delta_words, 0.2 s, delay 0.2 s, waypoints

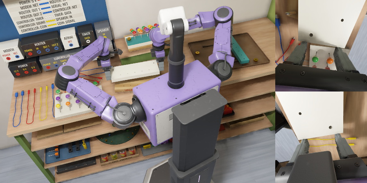R 35 1022 1164, 2 100 0, -16 0 99, 67. L -268 1020 1114, -3 100 0, 16 0 -99, 67. Base. Camera 1159, -7 73 68, 100 9 0

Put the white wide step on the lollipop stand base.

R right 2 up 2 near 46 cw 9 tipleft 2 close 1 L right 16 up 2 cw 9 tipright 1 close 1 B500500500
